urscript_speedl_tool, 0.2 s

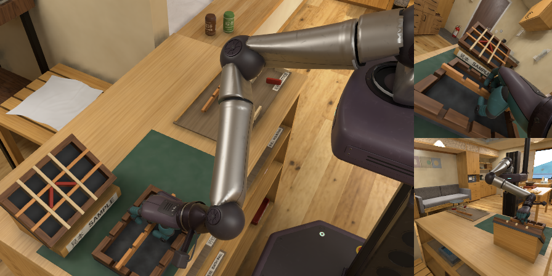R -135 788 456, -35 92 14, -81 -38 44, 18, tips 17 24 107, 17 69 108, 6 43 74, -10 40 66, -21 39 59. Base. Camera 810, 0 73 69, 100 0 0

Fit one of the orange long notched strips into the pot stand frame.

speedl(in_tool([0.003, 0.009, -0.023, 0.00, 0.00, 0.00]), a=5)
rq_move(208)
set_thumb([0.000, 0.000, 0.000])
set_index([0.000, 0.000, 0.000])
set_middle([0.000, 0.000, 0.000])
set_ring([0.000, 0.000, 0.000])
set_little([0.000, 0.000, 0.000])
set_base([0.000, 0.000, 0.00])
